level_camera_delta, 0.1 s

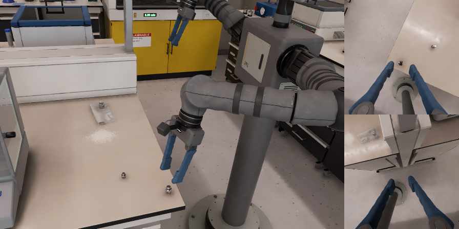R 33 402 1313, -33 94 -8, -25 0 97, 40. L 34 568 603, -22 97 -14, -55 0 84, 47. Camera 649, 3 53 85, 100 -6 0

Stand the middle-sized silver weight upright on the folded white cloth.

R500500500 L499506499500500500500
